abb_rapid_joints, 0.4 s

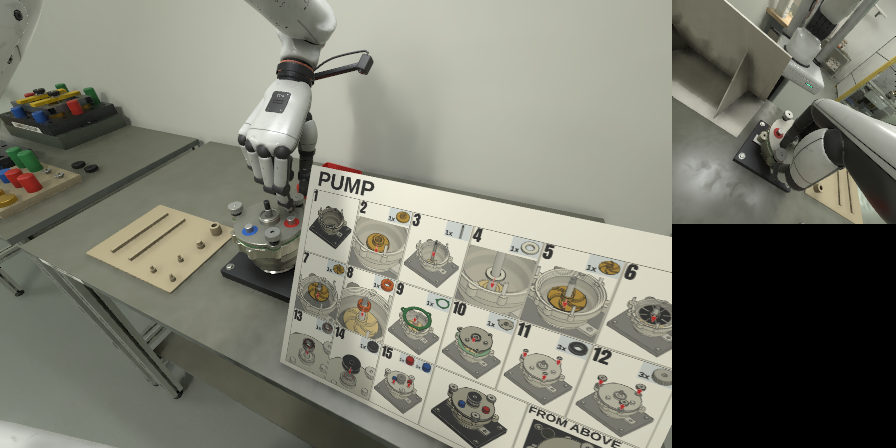R joints 4 46 69 -40 128 144, 595 -39 1000, 0 0 -100, -97 24 0, 17, tips 21 40 177, 22 94 178, 9 62 102, -14 58 91, -31 56 82. Torso joints 586. Camera 136 -216 1321, 76 17 -63, 18 -98 -5
MoveAbsJ [4.3,45.7,68.6,-39.9,128.1,143.5], vmax, fine, tool0;
g_MoveTo 17.0;
Set_thumb [20.9,39.6,176.7];
Set_index [21.6,93.8,178.0];
Set_middle [8.7,62.0,102.4];
Set_ring [-14.5,57.8,91.3];
Set_little [-30.8,55.9,82.5];
Set_torso [585.6];

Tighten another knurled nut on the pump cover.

MoveAbsJ [2.9,45.4,69.2,-43.3,128.0,138.4], vmax, fine, tool0;
g_MoveTo 17.1;
Set_thumb [20.8,39.5,176.7];
Set_index [21.2,93.8,178.0];
Set_middle [8.6,61.7,104.4];
Set_ring [-14.4,57.4,93.8];
Set_little [-29.9,55.1,84.7];
